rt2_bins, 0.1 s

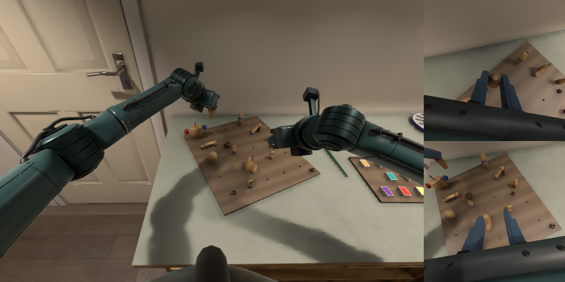R 508 -186 164, 69 12 -71, 17 -99 0, 33. L 723 3 142, 62 -34 -71, -48 -88 0, 21. Base. Head 0 41. Camera 113 0 504, 75 0 -66, 0 -100 0

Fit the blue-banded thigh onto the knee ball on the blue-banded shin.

0 136 130 127 128 128 128 178 122 132 133 128 128 130 254 128 128 128 128 128
